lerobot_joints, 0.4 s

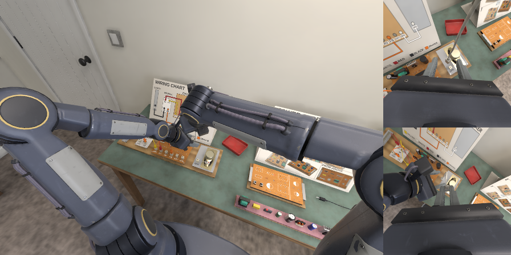R joints -41 36 22 86 -50 62 40, 430 148 319, 49 14 -86, 58 -79 20, 11. L joints 51 19 49 125 -22 10 -29, 470 187 183, 56 -39 -73, -58 -81 -1, 47. Torso joints 479. Base. Camera 48 30 734, 65 25 -72, 36 -93 0
{"right_j1.pos": -41.2, "right_j2.pos": 36.4, "right_j3.pos": 21.8, "right_j4.pos": 86.1, "right_j5.pos": -50.1, "right_j6.pos": 62.3, "right_j7.pos": 39.6, "right_grip.pos": 10, "left_j1.pos": 50.7, "left_j2.pos": 19.0, "left_j3.pos": 49.2, "left_j4.pos": 124.6, "left_j5.pos": -21.8, "left_j6.pos": 10.0, "left_j7.pos": -29.0, "left_grip.pos": 43, "t1.pos": 479.3, "forward.pos": 0.0, "left.pos": 0.0, "turn_left.pos": 0.0}

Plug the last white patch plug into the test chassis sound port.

{"right_j1.pos": -41.2, "right_j2.pos": 36.4, "right_j3.pos": 21.8, "right_j4.pos": 86.1, "right_j5.pos": -50.1, "right_j6.pos": 62.3, "right_j7.pos": 39.6, "right_grip.pos": 0, "left_j1.pos": 49.9, "left_j2.pos": 19.3, "left_j3.pos": 48.4, "left_j4.pos": 124.4, "left_j5.pos": -22.1, "left_j6.pos": 9.8, "left_j7.pos": -28.7, "left_grip.pos": 0, "t1.pos": 479.3, "forward.pos": 0.0, "left.pos": 0.0, "turn_left.pos": 0.0}
